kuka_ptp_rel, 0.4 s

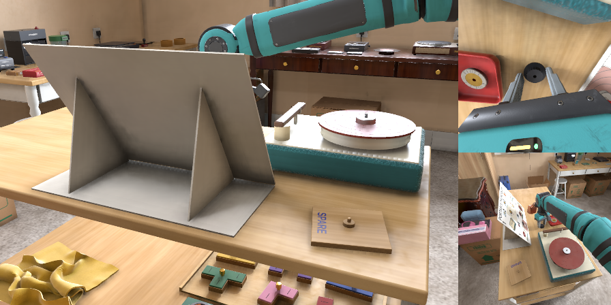R joints -3 25 80 0 75 -17, 895 37 18, 0 0 -100, -34 94 0, 46. Camera 604 861 341, 30 -88 -36, -95 -32 -2

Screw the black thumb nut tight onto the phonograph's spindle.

GRIP(9.6)
